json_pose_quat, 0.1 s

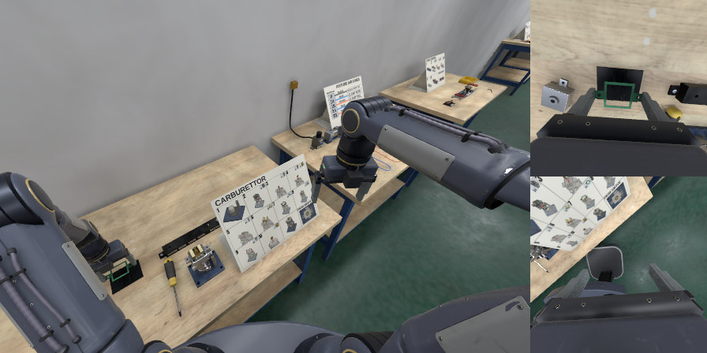R 391 -213 369, 0 0 -100, 0 -100 0, 110. L 372 481 59, 0 0 -100, 55 -84 0, 83. Base. Camera 55 -4 772, 72 -5 -69, -6 -100 0
{"right": {"position": [0.391, -0.213, 0.369], "rotation": [0.000, -1.000, 0.001, 0.001], "gripper": 0.110}, "left": {"position": [0.372, 0.481, 0.059], "rotation": [0.002, -0.958, -0.287, -0.002], "gripper": 0.083}, "base": [0.000, 0.000, 0.000]}

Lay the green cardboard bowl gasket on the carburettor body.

{"right": {"rotation": [0.000, -1.000, 0.001, 0.000]}, "left": {"position": [0.372, 0.480, 0.064], "gripper": 0.081}}
